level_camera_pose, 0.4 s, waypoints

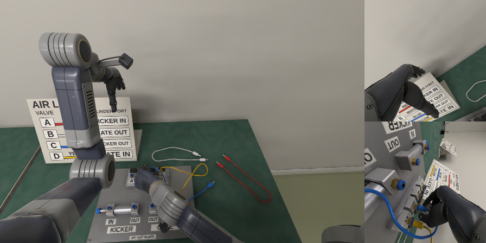R -125 621 291, 6 61 79, -100 0 8, 9, tips 15 30 124, 15 64 125, 7 43 74, -10 39 65, -22 40 58. L -218 352 437, 0 100 0, 5 0 -100, 96, tips 15 12 123, 21 -106 124, 4 -106 125, -13 -107 122, -28 -104 102. Base. Camera 695, 0 74 68, 100 0 0
R469655323506561579400500508009t500500500i500500500m500500500r500500500l500500500 L445588359500600500505500400096t500500500i500500500m500500500r500500500l500500500 B500500500

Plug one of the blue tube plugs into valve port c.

R469655322506561579400500508003t500505500i500496500l500499502
